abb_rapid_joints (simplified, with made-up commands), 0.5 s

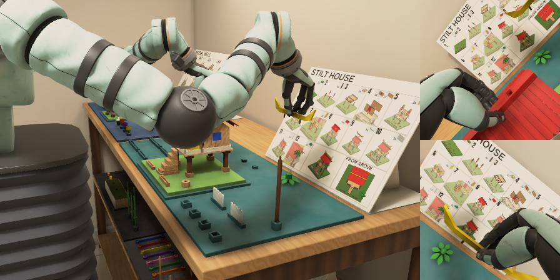R joints 50 36 -21 90 70 -97 67, 600 -194 203, 0 20 -98, 100 -1 0, 0, tips 13 32 104, 17 45 105, 3 45 105. L joints 62 24 -53 107 71 -126 116, 482 7 189, 4 0 -100, -100 1 -4, 8, tips 13 -29 105, 18 -50 105, 4 -49 105. Torso joints 303. Base. Camera 77 -902 388, 40 87 -28, 91 -41 0
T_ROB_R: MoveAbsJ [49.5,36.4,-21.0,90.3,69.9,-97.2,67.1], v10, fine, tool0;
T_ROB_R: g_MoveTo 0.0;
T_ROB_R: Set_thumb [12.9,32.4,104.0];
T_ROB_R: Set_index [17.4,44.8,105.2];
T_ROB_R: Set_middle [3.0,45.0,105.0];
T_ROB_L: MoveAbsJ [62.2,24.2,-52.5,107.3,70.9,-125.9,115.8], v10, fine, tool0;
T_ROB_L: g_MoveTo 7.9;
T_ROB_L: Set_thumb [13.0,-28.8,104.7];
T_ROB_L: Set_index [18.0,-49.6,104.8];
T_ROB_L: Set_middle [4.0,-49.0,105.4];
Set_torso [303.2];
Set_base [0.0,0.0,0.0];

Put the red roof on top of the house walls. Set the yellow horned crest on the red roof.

T_ROB_R: g_MoveTo 0.4;
T_ROB_R: Set_thumb [13.6,38.8,101.6];
T_ROB_R: Set_index [16.9,39.9,103.4];
T_ROB_R: Set_middle [3.3,42.5,103.7];
T_ROB_L: MoveAbsJ [62.1,24.7,-52.4,106.8,70.8,-123.5,112.1], v10, fine, tool0;
T_ROB_L: g_MoveTo 0.0;
T_ROB_L: Set_thumb [13.3,-36.9,102.5];
T_ROB_L: Set_index [17.7,-45.6,103.4];
T_ROB_L: Set_middle [3.3,-45.4,104.1];
Set_base [0.0,0.1,0.0];
